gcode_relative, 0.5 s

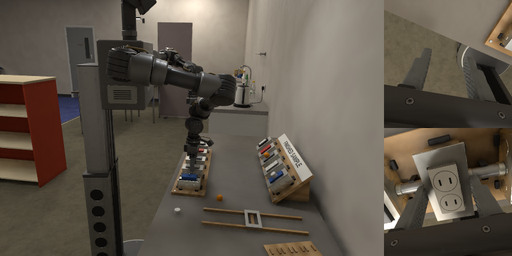R 341 -41 72, 0 0 -100, -17 -98 0, 57. L 357 467 205, 0 0 -100, 2 -100 0, 45. Base. Camera 277 -1206 619, 4 96 -29, 100 -4 2

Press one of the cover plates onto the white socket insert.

T1 G91 G1 X1.0 Y-0.2 Z1.0 A0.2 B0.0 C0.0 S69.8
